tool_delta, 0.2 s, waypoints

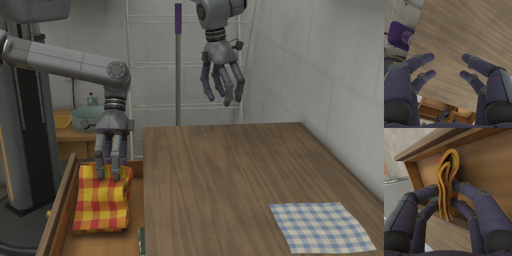R -214 534 968, -2 83 -55, 3 55 83, 6, tips 20 -14 175, 22 11 174, -22 10 175, -22 -15 176. L 105 380 1199, 18 98 2, 52 -7 -85, 59, tips 22 39 176, 22 -39 176, -22 -39 176, -22 39 176. Camera 1314, 1 38 93, 100 -1 0

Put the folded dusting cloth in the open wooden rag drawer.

R500537508504500501495t502533481i500457471m500454468r500550467 L500500500500500500499t500501500i500500500m500501500r500500500
